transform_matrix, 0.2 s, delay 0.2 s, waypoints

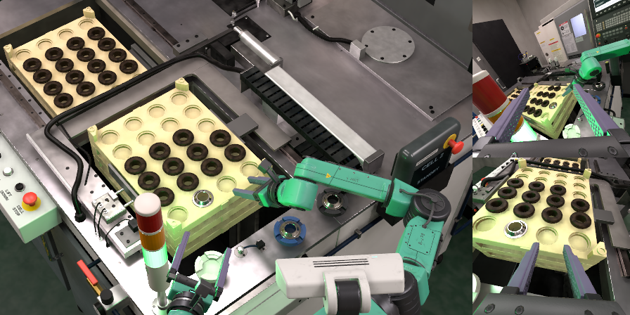R 582 -209 125, 78 9 -61, 12 -99 0, 43. L 373 61 371, 63 -77 -12, -76 -58 -31, 80. Camera -296 513 1686, 49 -38 -79, -62 -79 0
right matrix: 0.609 0.117 0.784 0.582 0.072 -0.993 0.093 -0.209 0.790 0.000 -0.613 0.125; gripper: 0.043
left matrix: -0.165 -0.758 0.631 0.373 -0.285 -0.576 -0.766 0.061 0.944 -0.306 -0.121 0.371; gripper: 0.080

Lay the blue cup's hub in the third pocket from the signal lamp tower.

right matrix: 0.615 0.037 0.788 0.495 0.018 -0.999 0.033 -0.237 0.788 -0.006 -0.615 0.104; gripper: 0.063
left matrix: -0.167 -0.757 0.632 0.372 -0.286 -0.577 -0.765 0.061 0.944 -0.308 -0.120 0.372
